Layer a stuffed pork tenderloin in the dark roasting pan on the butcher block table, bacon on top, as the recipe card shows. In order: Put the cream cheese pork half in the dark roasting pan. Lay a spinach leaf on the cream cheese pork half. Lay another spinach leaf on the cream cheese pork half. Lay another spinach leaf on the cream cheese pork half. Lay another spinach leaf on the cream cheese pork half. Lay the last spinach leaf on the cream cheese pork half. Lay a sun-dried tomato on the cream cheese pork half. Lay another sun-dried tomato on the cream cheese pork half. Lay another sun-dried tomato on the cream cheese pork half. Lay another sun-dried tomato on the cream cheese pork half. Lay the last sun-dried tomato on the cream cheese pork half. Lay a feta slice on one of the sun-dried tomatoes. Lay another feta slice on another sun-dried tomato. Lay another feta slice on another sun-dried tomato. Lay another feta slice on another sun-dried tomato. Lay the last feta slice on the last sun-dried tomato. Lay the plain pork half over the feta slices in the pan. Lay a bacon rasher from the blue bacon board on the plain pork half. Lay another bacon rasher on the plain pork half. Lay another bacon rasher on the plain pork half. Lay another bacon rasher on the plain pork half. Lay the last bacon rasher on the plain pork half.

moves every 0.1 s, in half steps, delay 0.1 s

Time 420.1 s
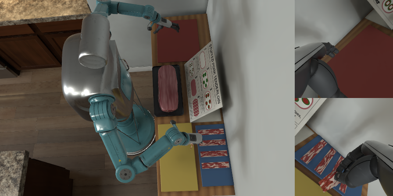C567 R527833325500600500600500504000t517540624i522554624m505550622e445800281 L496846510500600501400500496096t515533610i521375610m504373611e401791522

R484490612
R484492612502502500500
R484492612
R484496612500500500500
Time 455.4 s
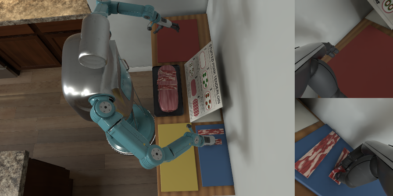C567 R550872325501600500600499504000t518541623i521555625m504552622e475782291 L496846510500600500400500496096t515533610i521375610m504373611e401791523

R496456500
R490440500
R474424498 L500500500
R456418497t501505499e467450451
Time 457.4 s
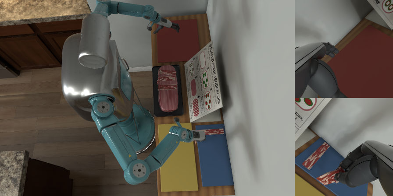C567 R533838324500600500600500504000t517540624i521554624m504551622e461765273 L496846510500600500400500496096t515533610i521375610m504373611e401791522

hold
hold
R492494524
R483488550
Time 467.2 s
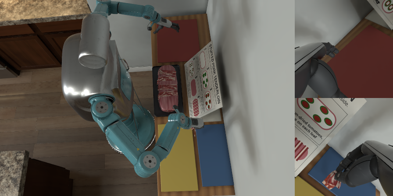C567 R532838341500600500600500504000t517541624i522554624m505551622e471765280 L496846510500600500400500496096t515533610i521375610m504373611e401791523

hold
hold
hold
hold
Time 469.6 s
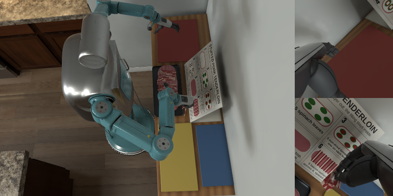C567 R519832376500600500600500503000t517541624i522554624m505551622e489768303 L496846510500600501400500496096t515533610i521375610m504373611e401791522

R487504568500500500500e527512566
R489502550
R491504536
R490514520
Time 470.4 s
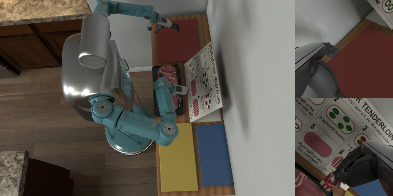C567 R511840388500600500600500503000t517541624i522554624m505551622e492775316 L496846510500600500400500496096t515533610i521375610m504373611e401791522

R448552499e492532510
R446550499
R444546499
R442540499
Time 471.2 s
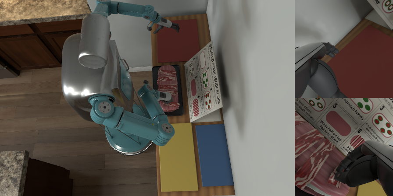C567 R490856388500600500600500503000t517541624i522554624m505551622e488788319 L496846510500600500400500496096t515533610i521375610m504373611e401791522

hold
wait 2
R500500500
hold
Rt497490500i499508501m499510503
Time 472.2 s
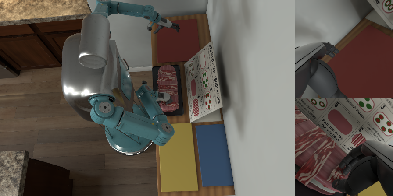C567 R489856388500600500600500503038t514519624i521575625m504569625e488789320 L496846510500600500400500496096t515533610i521375610m504373611e401791522

hold
hold
Ri500499500
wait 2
R506492500
R516474500
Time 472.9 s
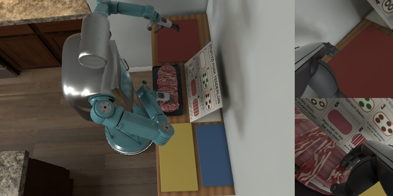C567 R489856388500600500600500503044t514517624i521576625m504576626e488789320 L496846510500600500400500496096t515533610i521375610m504373611e401791522

R528460488
R540454471
R545462445e499450436
R541480419e483450412
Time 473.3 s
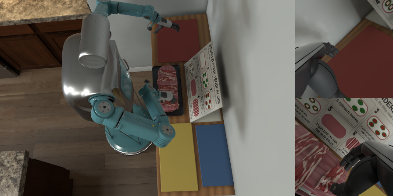C567 R496848383500600500600500503044t515517624i521576625m504576626e489781311 L496846510500600500400500496096t515533610i521375610m504373611e401791522

R538492403e466456399
R536496397e452460397
R536496397e443458403
R536496395e435460411
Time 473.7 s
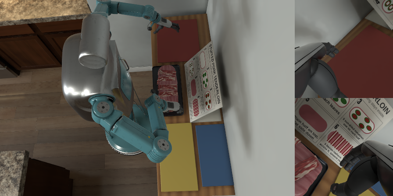C567 R504846363500600500600500503044t515517624i521576625m504576626e479772290 L496846510500600500400500496096t515533610i521375610m504373611e401791523

R536498399e435464425
R533498407
R529498422
R521500440
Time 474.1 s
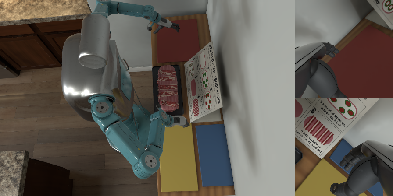C567 R511845342500600500600500503044t515517624i521576625m504576626e466765276 L496846510500600500400500496096t515533610i521375610m504373611e401791522

R515500462
R506498482
hold
hold
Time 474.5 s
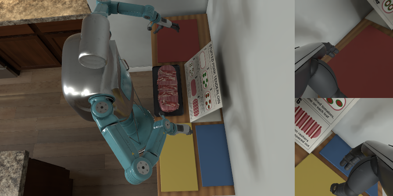C567 R513845335500600500600500503044t515517624i521576625m504576626e462764274 L496846510500600500400500496096t515533610i521375610m504373611e401791522

hold
hold
R490502520500502500500
R477502540500506500500
R465500559500508500500
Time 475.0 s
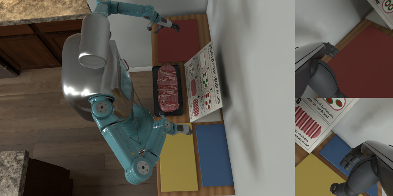C567 R512845338500600500600500502044t515517624i521576625m504576626e465766276 L496846510500600500400500496096t515533610i521375610m504373611e401791522

R457502573500512500500e555526549
R453502583500514500500e567532567
R449502589498514500500e569544583
R447504595500514500500e563554597
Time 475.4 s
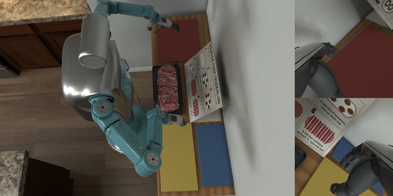C567 R503846354501600500600499493044t515517624i521576625m504576626e478773289 L496846510500600501400500496096t515533610i521375610m504373611e401791522

R449510595500512500500e552558605
R461514587e538552601
R471518578e527544588
R481518562e515534570
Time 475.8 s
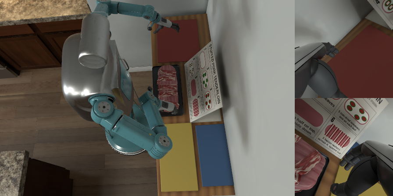C567 R494847371501600500599499486044t515517624i521576625m504576626e485782305 L496846510500600500400500496096t515533610i521375610m504373611e401791522

R485516546500500502500e507524550
R494508526
hold
R500500500
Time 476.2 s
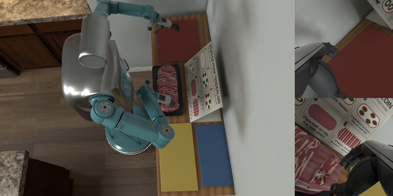C567 R491850381500600500599500486044t515517624i521576625m504576626e488787317 L496846510500600500400500496096t515533610i521375610m504373611e401791522

hold
R500498496
R504492480
R509484460500498500500
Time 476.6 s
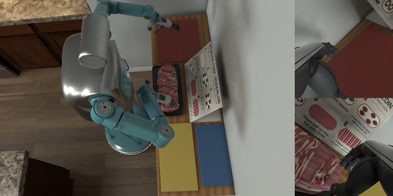C567 R491850380500600500599500486044t515517624i521576625m504576626e487786315 L496846510500600500400500496096t515533610i521375610m504373611e401791522

R515478436500494500500
R523476418500492500500e475448406
R531482404500492500500e460440393
R536488397500492500500e442440389
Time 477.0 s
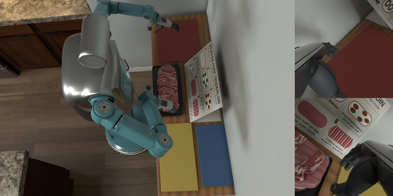C567 R495846366500600500600500491044t515517624i521576625m504576626e482777296 L496846510500600500400500496096t515533610i521375610m504373611e401791522

R538492393500492500500e426444393
R540496393500492500500e415450405
R542498393500492500500e411456419
R540498395500492500500e413462435
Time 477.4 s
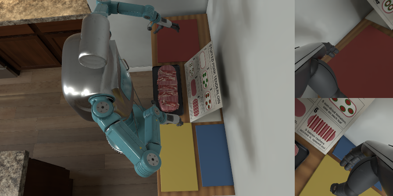C567 R503844343500600500600500497044t515517624i521576625m504576626e465766276 L496846510500600500400500496096t515533610i521375610m504373611e401791522

R537498403500494500500e423472451
R535500411500494500500e435480465
R529500426500494498500e450482475
R523498446500496498500e466490485
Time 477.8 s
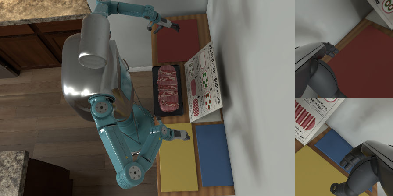C567 R511844323500600500600500502044t515517624i521576625m504576626e451761267 L496846510500600500400500496096t515533610i521375610m504373611e401791522

R512500472e484498494
R504500490e496498498
hold
hold
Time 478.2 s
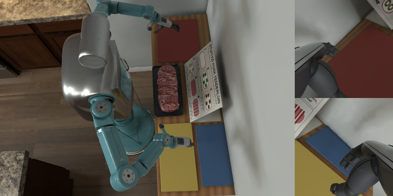C567 R513844318500600500600500503044t515517624i521576625m504576626e449760266 L496846510500600500400500496096t515533610i521375610m504373611e401791522

hold
hold
hold
hold
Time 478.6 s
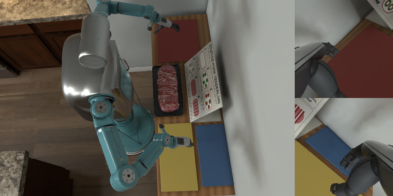C567 R513844318500600500600500503044t515517624i521576625m504576626e449760266 L496846510500600500400500496096t515533610i521375610m504373611e401791522

hold
hold
hold
hold
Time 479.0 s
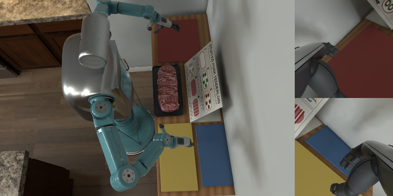C567 R513844318500600500600500503044t515517624i521576625m504576626e449760266 L496846510500600500400500496096t515533610i521375610m504373611e401791522

done
